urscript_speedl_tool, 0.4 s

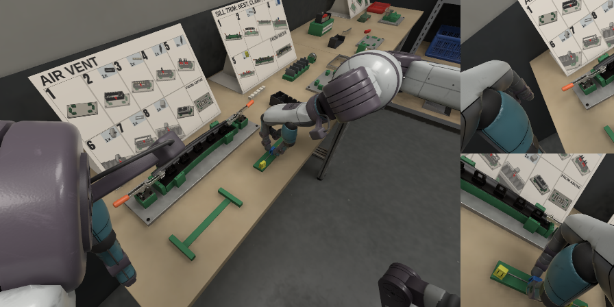R 117 454 465, -6 100 5, -73 -8 68, 0, tips 22 42 153, 24 70 155, 9 55 92. L -187 310 139, 0 100 0, 78 0 -63, 83, tips 21 14 152, 22 -126 154, 9 -54 93. Camera 493, 0 72 70, 100 0 0

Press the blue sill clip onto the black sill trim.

speedl(in_tool([0.000, 0.003, -0.038, 0.00, 0.00, 0.00]), a=5) # right
rq_move(255) # right
set_thumb([0.002, 0.019, -0.006]) # right
set_index([0.002, -0.013, -0.006]) # right
set_middle([0.000, 0.000, -0.013]) # right
speedl(in_tool([0.000, 0.000, 0.000, 0.00, 0.00, 0.00]), a=5) # left
rq_move(77) # left
set_thumb([0.000, 0.000, 0.000]) # left
set_index([0.000, 0.000, 0.000]) # left
set_middle([0.000, 0.000, 0.000]) # left
